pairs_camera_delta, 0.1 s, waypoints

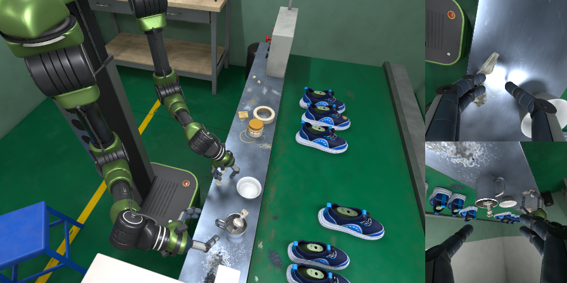R -23 257 755, 65 -2 76, -62 -60 51, 79, tips 0 -49 145, 12 48 147, -12 48 146. L 57 147 1063, 13 65 75, 98 0 -17, 32, tips 0 24 146, 12 -26 147, -12 -25 147. Camera 1680, -1 -64 -77

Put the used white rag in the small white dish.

R: position x=+1 y=+0 z=+0 rotation rx=+0.3 ry=+0.0 rz=+0.2 grip=+1 thumb thumb_x=+0 thumb_y=+1 thumb_z=+0 index index_x=+0 index_y=+0 index_z=+0 middle middle_x=+0 middle_y=+0 middle_z=+0 | L: position x=+3 y=-6 z=+10 rotation rx=+0.2 ry=+0.0 rz=+0.6 grip=+4 thumb thumb_x=+0 thumb_y=+0 thumb_z=+0 index index_x=+0 index_y=-2 index_z=+1 middle middle_x=+0 middle_y=-5 middle_z=+2
